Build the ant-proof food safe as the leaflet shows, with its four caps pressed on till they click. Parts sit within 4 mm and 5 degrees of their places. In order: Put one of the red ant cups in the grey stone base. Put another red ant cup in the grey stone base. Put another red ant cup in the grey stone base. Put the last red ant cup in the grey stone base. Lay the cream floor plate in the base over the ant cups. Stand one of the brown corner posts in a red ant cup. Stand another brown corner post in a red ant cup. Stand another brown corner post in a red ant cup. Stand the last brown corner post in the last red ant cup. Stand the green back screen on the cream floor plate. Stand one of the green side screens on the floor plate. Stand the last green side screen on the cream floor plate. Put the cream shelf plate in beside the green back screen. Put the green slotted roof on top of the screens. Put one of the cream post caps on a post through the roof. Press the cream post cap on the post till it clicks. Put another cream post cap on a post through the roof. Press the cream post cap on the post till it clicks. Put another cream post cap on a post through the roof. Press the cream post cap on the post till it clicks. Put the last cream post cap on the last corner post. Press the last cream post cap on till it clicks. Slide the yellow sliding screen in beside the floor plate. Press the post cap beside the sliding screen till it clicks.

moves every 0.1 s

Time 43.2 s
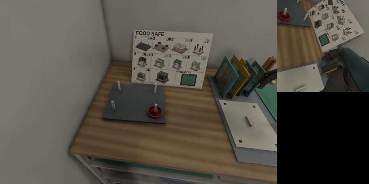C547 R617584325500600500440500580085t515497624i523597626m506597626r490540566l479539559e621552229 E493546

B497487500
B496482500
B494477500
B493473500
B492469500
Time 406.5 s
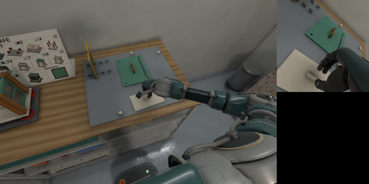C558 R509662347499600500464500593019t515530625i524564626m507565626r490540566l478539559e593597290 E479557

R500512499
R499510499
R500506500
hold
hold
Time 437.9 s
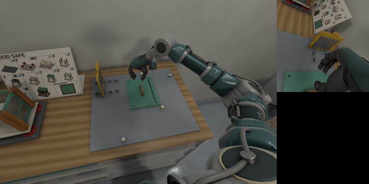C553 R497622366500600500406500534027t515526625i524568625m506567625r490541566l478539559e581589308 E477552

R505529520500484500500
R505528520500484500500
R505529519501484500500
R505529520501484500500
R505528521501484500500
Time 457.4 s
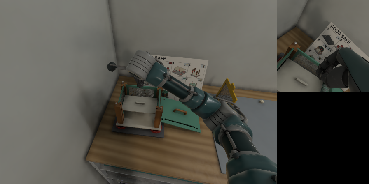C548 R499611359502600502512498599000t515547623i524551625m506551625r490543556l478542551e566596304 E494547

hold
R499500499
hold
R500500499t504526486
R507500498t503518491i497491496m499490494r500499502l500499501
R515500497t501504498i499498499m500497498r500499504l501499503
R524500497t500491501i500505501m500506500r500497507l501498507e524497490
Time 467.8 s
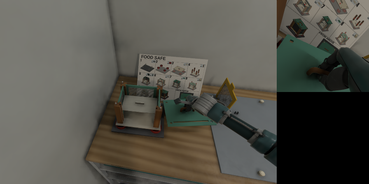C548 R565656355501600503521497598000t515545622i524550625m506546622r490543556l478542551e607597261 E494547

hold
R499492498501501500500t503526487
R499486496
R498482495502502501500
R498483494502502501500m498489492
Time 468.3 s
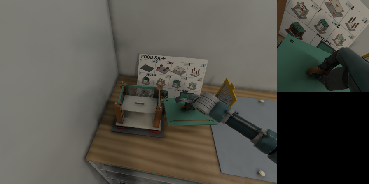C548 R565651354500600505523495597000t516545622i524550625m506546621r490543556l478542551e608595261 E494547

R499482496502502501500
R499482497502502501500m498488492
R500481498502502501500e506489499
R500482496502502501500
R500482496502502501500
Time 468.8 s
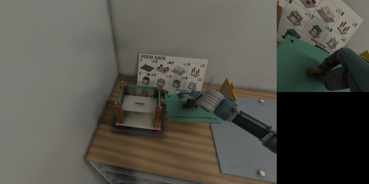C548 R565642353498600508527493596000t516545623i524550625m506546621r490543556l478542551e610591259 E494547

R500482495502502501500
R499482495502502501500
R499483495502502501500t503525487
R497483496502502501500
R496483496
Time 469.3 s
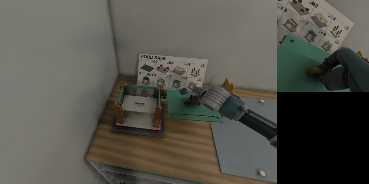C548 R565634352496599512530490595000t516545622i524550625m506546621r490543556l478542551e612587258 E494547

R495483497501501500500i495484493
R495483497501501500500
R494483497
R494482497500501500500m498487491
R494482497
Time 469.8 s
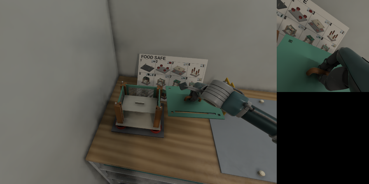C548 R562625351496599513532489594000t516544623i525550625m506546621r490543556l478542551e613585259 E494547

R493482498
R494483498500501500500
R494483498
R493483497
R493482498
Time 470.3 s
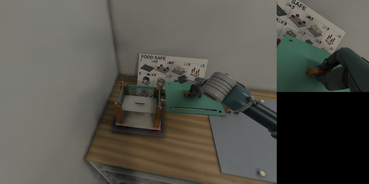C548 R560617350496599513533489594000t516544623i525550625m506546621r490543556l478542551e612585262 E494547

R493483498500501500500
R493483498
R494486497
R495488498
R497493498
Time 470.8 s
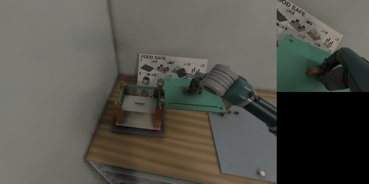C548 R558611350497599512534489594000t516544623i525550625m506546621r490543556l478542551e611585265 E494547

hold
hold
hold
R493499500
R487500500
R482500501
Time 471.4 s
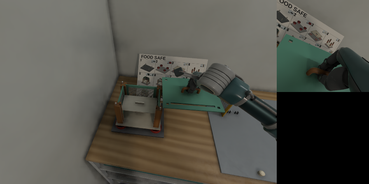C548 R554611350496599512534490594000t516544623i525550625m506546621r490543556l478542551e609587267 E494547

R481500501500501499500
R480499501e488508515
R479500501t502525488m498486490
R479499502
R479500502
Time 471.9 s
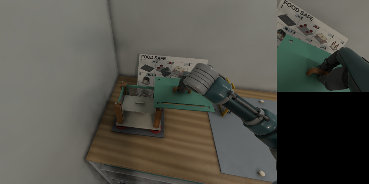C548 R545611351497599512535489593000t516544623i525550625m506545621r490543556l478542551e602593275 E494547

R480499502
R480499502
R481499502
R481499502
R481499502500501501500
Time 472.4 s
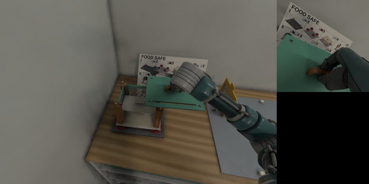C548 R535611353497599512535489593000t516544623i525550625m506545621r490543556l478542551e595597282 E494547

R481499502
R481499501
R481498501
R481500501
R481500501
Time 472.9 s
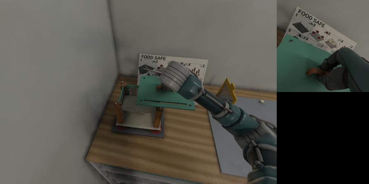C548 R526612354496599512535490593000t516544623i525550625m506545621r490543556l478542551e587600288 E494547

R481499501499500500500
R481499501
R480499501e486500511
R480499502
R480499502
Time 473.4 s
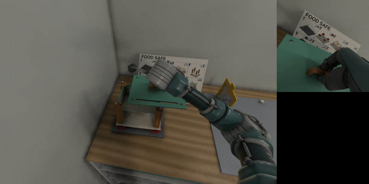C548 R518612356496599511535491593000t516544623i525550625m506545621r490543556l478542551e579600294 E494547

R480500501500501500500
R481500501
R481500501
R482500501
R481500501
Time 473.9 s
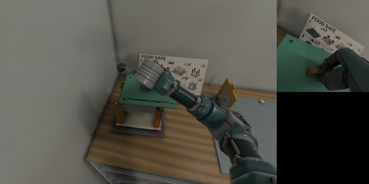C548 R508612357496599511536491593000t516544623i525550625m506545621r490543556l478542551e571602298 E494547

R481500501
R480499501
R481499501
R483499501
R489501501
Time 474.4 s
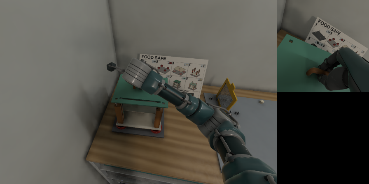C548 R499613358496599511536491593000t516544623i525550625m506545621r490543556l478542551e563602302 E494547

R494504500
R498506499t502524488m498486489e501500500
R499506499
R500505499
R499505499
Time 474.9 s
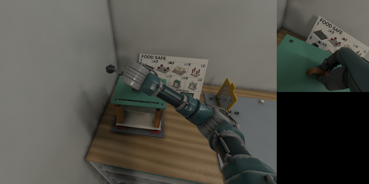C548 R499616359496599511536491593000t516544623i525550625m506545621r490543556l478542551e562603301 E494547

R498505499
R498504499
R499502499
hold
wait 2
R498500499
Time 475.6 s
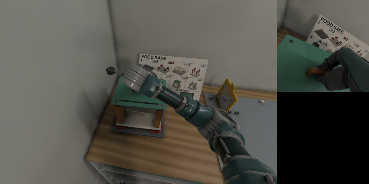C548 R499617359496599511536491593000t516544623i525550625m506545621r490543556l478542551e562603301 E494547

R498501499499500500500
R498502499
R499501499499500501500
R499501499
R500501499
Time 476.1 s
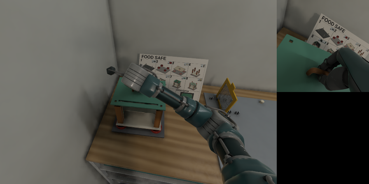C548 R498618359495599509536493593000t516544623i525550625m506545621r490543556l478542551e562604301 E494547

R500501499
R499501499
R499500499
hold
hold
R499500498
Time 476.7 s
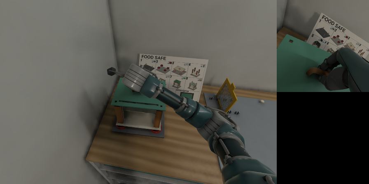C548 R498619359495599510536493593000t516544623i525550625m506545621r490543556l478542551e562604300 E494547

hold
R499501499
R499501499
R499502499
R499502499
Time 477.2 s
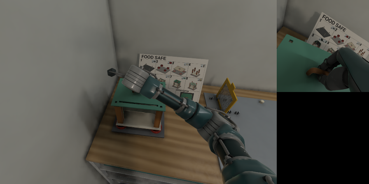C548 R498620359495599510536493593000t516544623i525550625m506545621r490543556l478542551e563605300 E494547

R499503499t502523489m498485488
R499503499
hold
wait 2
R500501499
R500502499
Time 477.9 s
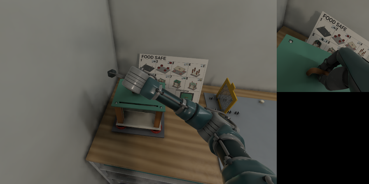C548 R499622359495599510536493593000t516544623i525550625m506545621r490543556l478542551e563605299 E494547

R500503498
R499503498
R499503498
R498502498
R498501498
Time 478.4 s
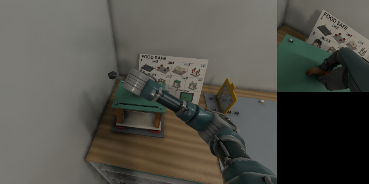C548 R499624359495599510536493593000t516544623i525550625m506545621r490543556l478542551e563606299 E494547

hold
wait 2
R498500499t501518492i496488494m499488491
R498499499t500506498i498496498m500496497
Rt500499500i499501500m500501500
R498498499t499498500i500501500m500501500
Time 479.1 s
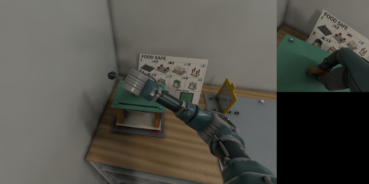C548 R498624359495599510536493593000t517543623i525551625m507546622r490543556l478542551e563606299 E494547

Rt499498500i500501500m499501500
R499497499t499498500i500502500m500502500
Rt499494501i499506500m500507501r500499501l500499501
Rt498487501i500513500m501515502r500497503
Rt499484501i499515500m500520502r500498506l501498505
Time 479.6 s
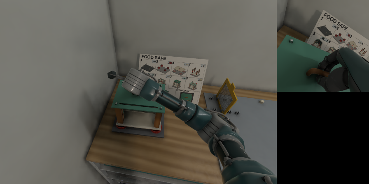C548 R498623359495599510536493593005t516536624i525558625m506555623r490541557l478541552e563606299 E494547

R499499498m500515502l501499503
Rl501499506
Rt500498500m500502501r500500502
Rr500500502l500499504
Rr500500502
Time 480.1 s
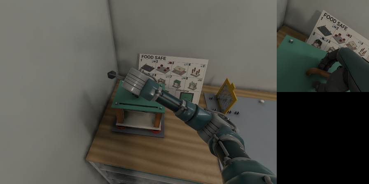C548 R498623359495599510536493593030t515524624i524569625m506570625r490540564l479539559e563606299 E494547

Rr500500502
R499500499r500500502
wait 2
R499494498
R499488498
R499484498
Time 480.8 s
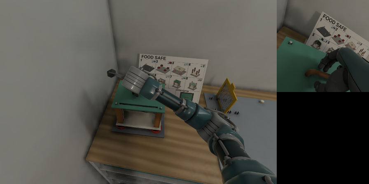C548 R498620359495599510536493593030t515524624i524569625m506570625r490540566l478539560e562605300 E494547

R499484498e501491506
R500483498
R501483499
R500484499500499500500
R500485498t500499500
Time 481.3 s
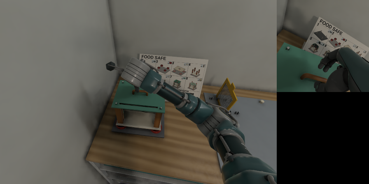C548 R499612359495599510536493593030t515524624i524569625m506570625r490540566l478539560e562602302 E494547

R508488495500496499500
R519491492499493498500i500501500m500501500
R527493490499490498500
R530495490498489499500i500501500
R531494489498488499500
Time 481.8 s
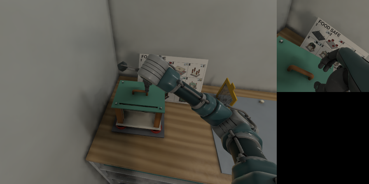C548 R510609355496600507522494597032t515524624i524570625m506570625r490540566l478539560e573600299 E494547

R531493488498488498500t500499500i500501500
R531493488498488498500
R532493489498489498500m500501500e538487477
R532493489498489499500t500499500
R531492488499489499500i500501500m500501500
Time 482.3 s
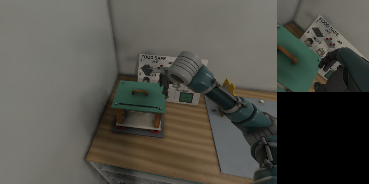C548 R527606350498600503501497600033t515523624i524571625m506571625r490540566l478539560e591595288 E494547

R529493487499489499500
R528493488498489498500t500499500m500501500
R525494490498490498500
R521495492499492499500
R514496493499494499500
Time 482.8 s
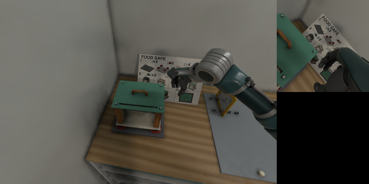C548 R540603345500600501484499599035t515522624i524572625m506572625r490540566l478539560e604588276 E494547

R509497494
R503498496500498500500
R500499498
R499499499500500500500
hold
hold
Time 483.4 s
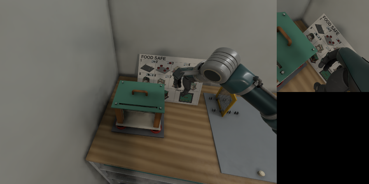C548 R541602344500600500482500598035t515522624i524572625m506572625r490540566l478539560e607586273 E494547

hold
B499496498
B496491495
B493483492
B490476488
B488469485
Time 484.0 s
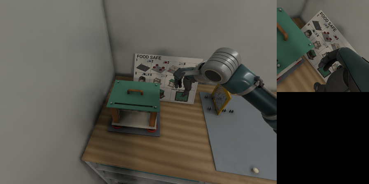C548 R542602344500600500482500598035t515522624i524572625m506572625r490540566l478539560e608585272 E494547

B485464482
B483460480
B482456477
B481453476
B479450475
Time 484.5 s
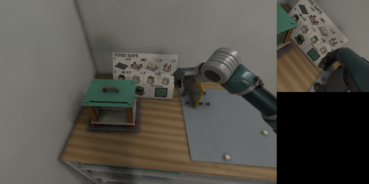C548 R542602344500600500482500598035t515522624i524572625m506572625r490540566l478539560e607585273 E494547

B478449474
B478449474
B479450474
B480452476
B481455477
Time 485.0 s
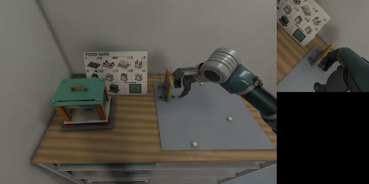C548 R541602344500600501482499598035t515522624i524572625m506572625r490540566l478539560e606586273 E494547

B483458479
B485463481
B487468483
B489474486
B492480490
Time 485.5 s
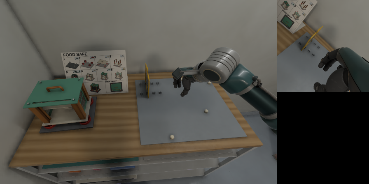C548 R541602344500600501482499598035t515522624i524572625m506572625r490540566l478539560e606586274 E494547

B495487494
hold
hold
hold
B500500500 E496505
